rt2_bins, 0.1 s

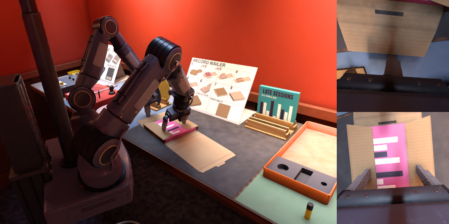R 452 106 39, -7 42 -90, 99 16 0, 109. L 394 331 12, 0 0 -100, -99 -17 0, 0. Base. Camera 26 -864 623, 34 83 -43, 91 -41 -6

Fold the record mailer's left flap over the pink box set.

0 128 128 128 128 128 128 1 128 128 129 128 128 128 255 128 128 128
